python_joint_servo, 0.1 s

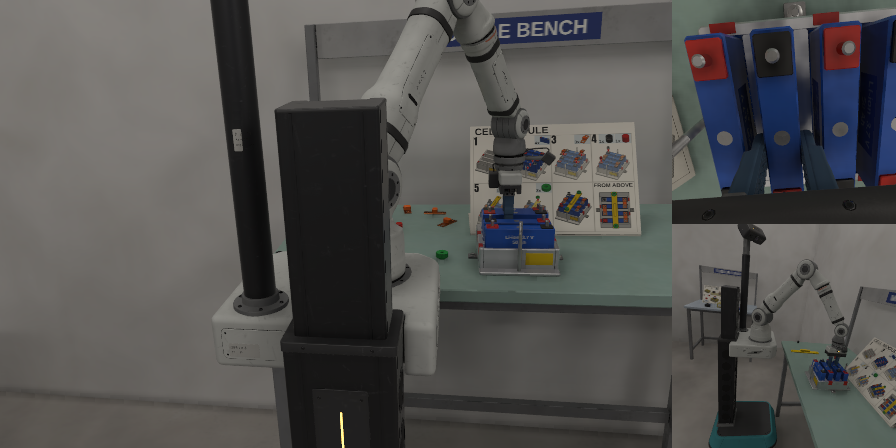R joints 34 34 110 -1 36 57, 478 -282 92, -1 -1 -100, -100 0 1, 27. Torso joints 573. Base. Camera -898 -154 532, 93 20 -31, 19 -98 -6
arm.servo_j([0.588, 0.596, 1.919, -0.018, 0.628, 0.995])
arm.gripper.move(0.027)
torso.move(0.573)
base.move(0.000, 0.000, 0.000)

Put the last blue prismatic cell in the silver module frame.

arm.servo_j([0.588, 0.598, 1.924, -0.024, 0.617, 1.001])
arm.gripper.move(0.001)
